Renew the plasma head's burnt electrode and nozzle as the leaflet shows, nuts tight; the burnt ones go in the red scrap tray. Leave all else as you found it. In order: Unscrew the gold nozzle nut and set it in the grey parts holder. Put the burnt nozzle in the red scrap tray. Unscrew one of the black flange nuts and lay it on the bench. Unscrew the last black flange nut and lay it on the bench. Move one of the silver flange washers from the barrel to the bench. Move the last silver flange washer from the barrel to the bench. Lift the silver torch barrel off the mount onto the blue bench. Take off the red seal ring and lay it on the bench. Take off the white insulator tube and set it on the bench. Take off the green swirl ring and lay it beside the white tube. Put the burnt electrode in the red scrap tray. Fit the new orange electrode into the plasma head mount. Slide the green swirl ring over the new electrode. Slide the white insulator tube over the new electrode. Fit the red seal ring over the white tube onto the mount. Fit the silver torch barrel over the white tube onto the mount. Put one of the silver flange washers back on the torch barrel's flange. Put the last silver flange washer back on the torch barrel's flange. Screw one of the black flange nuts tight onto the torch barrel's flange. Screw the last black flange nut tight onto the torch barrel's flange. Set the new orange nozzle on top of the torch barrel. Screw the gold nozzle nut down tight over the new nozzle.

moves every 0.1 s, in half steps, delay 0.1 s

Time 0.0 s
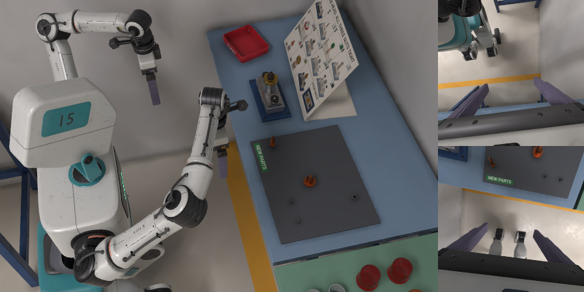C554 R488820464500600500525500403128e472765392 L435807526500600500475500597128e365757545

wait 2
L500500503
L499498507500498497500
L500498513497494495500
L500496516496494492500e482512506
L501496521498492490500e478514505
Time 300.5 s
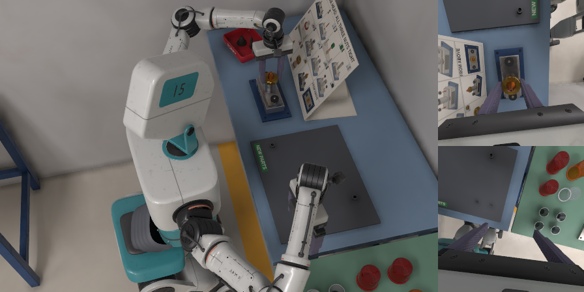C554 R547820403500600500532500405128e524783338 L534836560500600500403500474050e463783578

L500500500500610500500e499504502
L500500500500610500500
L500500500500610500500
L500500500500608500500
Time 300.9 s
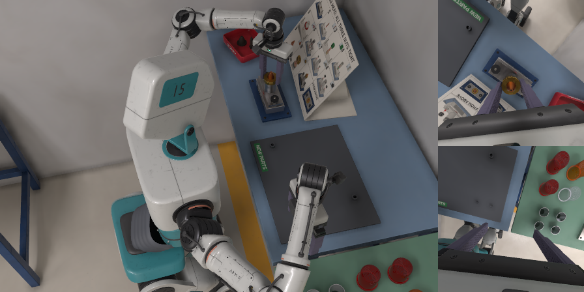C554 R547820403500600500532500405128e524783338 L534836560500600500422500563050e463785579

L500500500500598500500
L500500500500580500514e500500500
L500500500500546500500
L500500500500516500500
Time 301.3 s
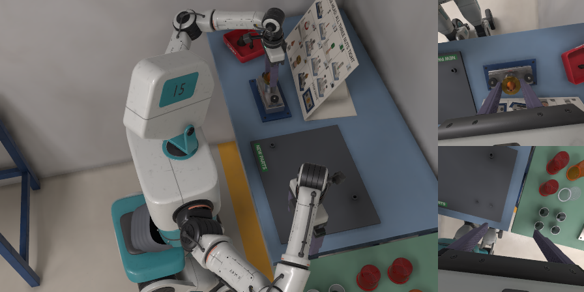C554 R547820403500600500532500405128e524783338 L534836560500600500477500597050e463787579

hold
hold
L500500500
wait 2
L500500500500454500500
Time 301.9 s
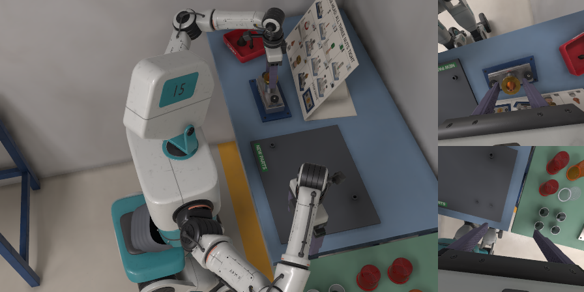C554 R547820403500600500532500405128e524783338 L534836560500600500490500600064e463787579

L500500500500408500500
L500500500500392500500
L500500500500390500500e497488497
L500500500500390500500
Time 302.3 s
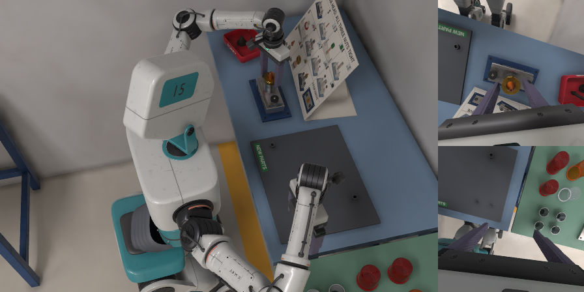C554 R547820403500600500532500405128e524783338 L534836560500600500432500573064e463786579

L500498500500390500500
L500500500498390499500
L500500500498390499500e494488498
L500500500500390500500
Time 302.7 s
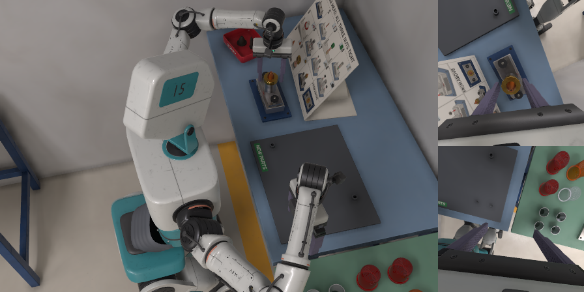C554 R547820403500600500532500405128e524783338 L534836560500600500400500499064e463784579

L500500500500390500500
L500500500500390500500
L500500500500392500500e495486496
L501500498500392500500
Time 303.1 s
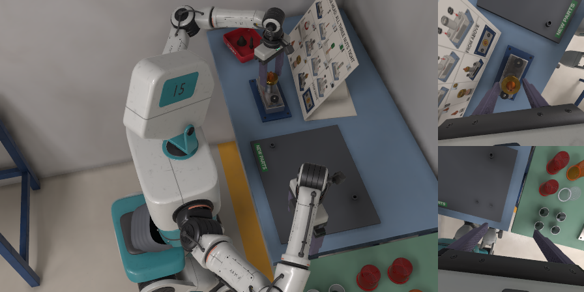C554 R547820403500600500532500405128e524783338 L534836560500600500434500425064e462782578

L500500500500390500500
L499500502500390500500
L500498500500390500500e494486495
L500500500500390500500
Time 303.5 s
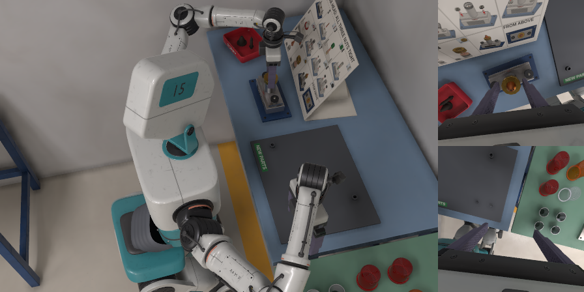C554 R547820403500600500532500405128e524783338 L534836560500600500501500400064e462780577

L500500500500390500500
L500500500500390500500
L500500500500392500500e498484493
L500500500500392500500
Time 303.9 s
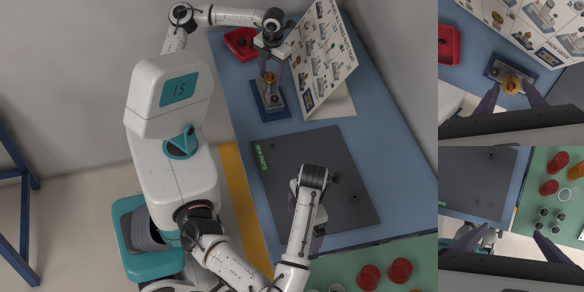C554 R547820403500600500532500405128e524783338 L534836560500600500581500442064e461778576

L500500500500390500500
L500500500500390500500
L500500500502394501500e499482492
L500500500500410500500
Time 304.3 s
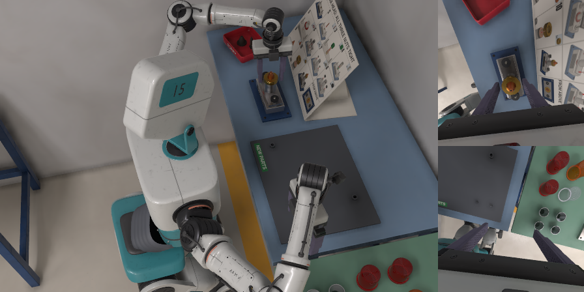C554 R547820403500600500532500405128e524783338 L534836560500600500598500520064e460775575

L500500500500434500460
L500500500500464500460
L501498498500488500460
L500500500
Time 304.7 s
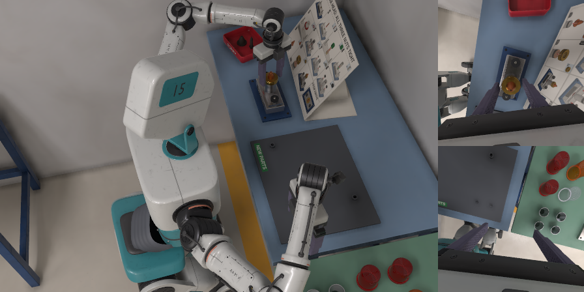C554 R547820403500600500532500405128e524783338 L534836560500600500581500558064e460772574

hold
hold
hold
L500500500500500500460
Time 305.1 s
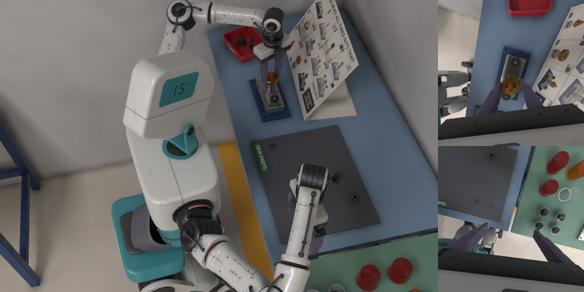C554 R547820403500600500532500405128e524783338 L534836560500600500581500558050e460772574

L500500500500508500490
L500500500500546500490
L500500500500588500490e502508504
L500500500500606500500
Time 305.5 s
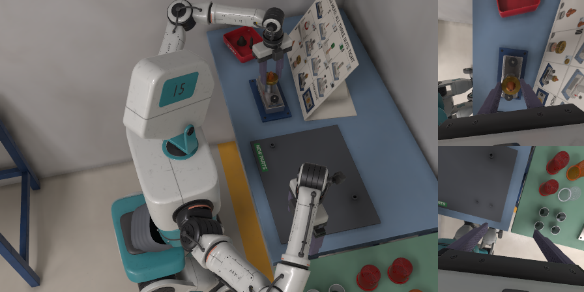C554 R547820403500600500532500405128e524783338 L534836560500600500593500537050e460773575

L500500500500610500500
L500500500500610500500
L500500500500610500500e502510504
L500500500500610500500
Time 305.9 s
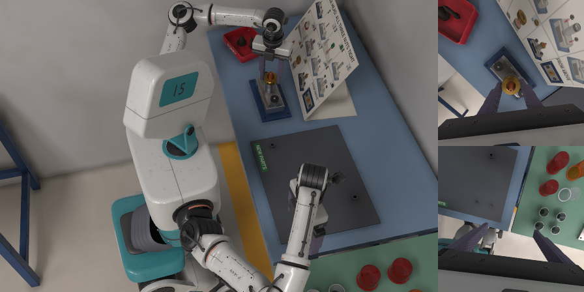C554 R547820403500600500532500405128e524783338 L534836560500600500590500456050e461776576

L500500500500610500500
L500500500500610500500
L500500500500610500500e500508503
L500500500500610500500
